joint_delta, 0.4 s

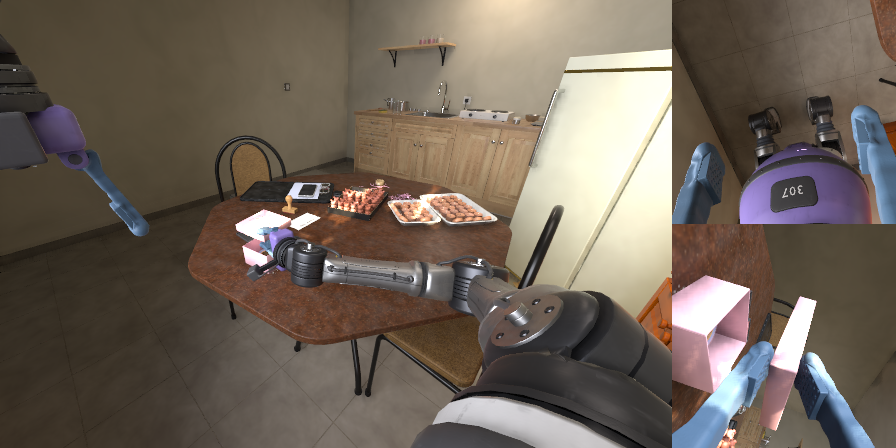R joints 31 56 -40 109 -11 -49 -16, 630 -373 136, 97 -15 -17, 17 -3 99, 19. L joints 112 -1 -74 69 106 -111 76, 443 -51 352, 0 0 -100, 0 -100 0, 100. Torso joints 156. Camera 102 -67 493, 60 -65 -48, -74 -68 0

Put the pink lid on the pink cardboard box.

R504492497491499501496490
